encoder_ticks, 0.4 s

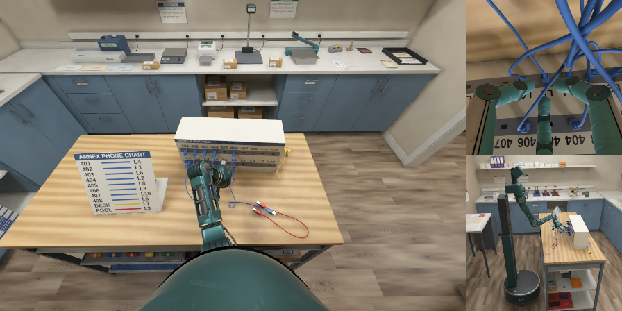R joints -17 19 91 -38 -100 -30, 601 46 107, 73 -6 -68, 46 78 42, 26, tips 0 -24 152, 21 12 152, -14 8 152. Torso joints 816. Base. Head 0 50. Camera 107 0 807, 64 0 -77, 0 -100 0
1858,2260,3081,1618,912,1710,26,0,-24,152,21,12,152,-14,8,152,816,0,0,2048,2048,2617

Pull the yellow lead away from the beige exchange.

1835,2218,3223,1599,824,1660,26,0,-24,151,21,12,152,-14,8,152,816,0,0,2048,2049,2617
